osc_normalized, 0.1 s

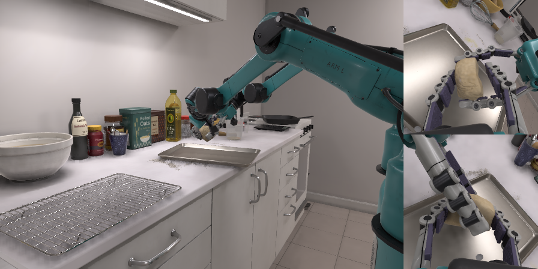R 743 -363 101, 37 64 -67, 86 -50 -1, 69. L 745 -366 115, 33 -77 -55, -37 -64 67, 59. Camera 125 666 308, 52 -84 -17, -85 -53 1

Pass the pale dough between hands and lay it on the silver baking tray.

[0.000, 0.000, 0.000, 0.000, 0.000, 0.000, -0.18, -0.016, 0.042, 0.026, 0.000, 0.000, 0.000, -0.02]
